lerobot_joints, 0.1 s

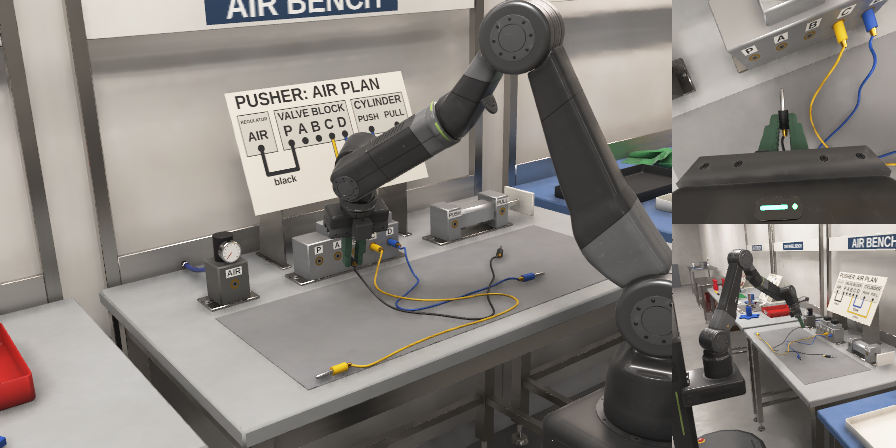R joints -28 36 85 -20 46 56, 610 163 77, 33 -10 -94, -27 -96 1, 13. Torso joints 363. Base. Camera -533 928 583, 80 -51 -30, -55 -83 -5
{"j1.pos": -28.0, "j2.pos": 36.2, "j3.pos": 85.1, "j4.pos": -19.5, "j5.pos": 45.9, "j6.pos": 55.9, "grip.pos": 11, "t1.pos": 363.1, "forward.pos": 0.0, "left.pos": 0.0, "turn_left.pos": 0.0}

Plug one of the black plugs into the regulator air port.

{"j1.pos": -33.0, "j2.pos": 38.8, "j3.pos": 80.6, "j4.pos": -18.6, "j5.pos": 47.3, "j6.pos": 53.6, "grip.pos": 0, "t1.pos": 363.1, "forward.pos": -0.1, "left.pos": 0.0, "turn_left.pos": 0.0}
